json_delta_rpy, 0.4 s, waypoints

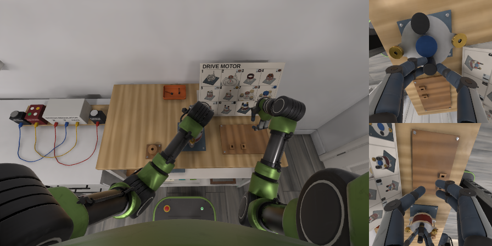R 478 -324 1041, 0 0 -100, -98 -22 0, 20, tips 0 -19 145, 12 18 147, -12 18 146. L 489 -74 994, 2 1 -100, 97 -26 1, 18, tips 0 19 145, 12 -15 146, -12 -18 146. Base. Head 0 62. Camera 99 -2 1755, 47 0 -88, 0 -100 0

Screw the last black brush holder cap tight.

{"right": {"position": {"x": -0.4, "y": 0.0, "z": 0.2}, "grip": 0.16, "thumb": {"thumb_x": 0.0, "thumb_y": -0.9, "thumb_z": 0.1}, "index": {"index_x": 0.0, "index_y": 0.1, "index_z": 0.0}, "middle": {"middle_x": 0.0, "middle_y": 0.1, "middle_z": -0.1}}, "left": {"position": {"x": -1.0, "y": 0.1, "z": 0.3}, "rotation": {"roll": -0.5, "pitch": 0.1, "yaw": -3.4}, "grip": 0.02, "thumb": {"thumb_x": 0.0, "thumb_y": -11.0, "thumb_z": -4.0}, "index": {"index_x": 0.0, "index_y": 5.4, "index_z": -2.0}, "middle": {"middle_x": 0.0, "middle_y": 6.3, "middle_z": -1.9}}, "base": {"forward": -0.1, "left": 0.1, "turn_left": 0.0}}
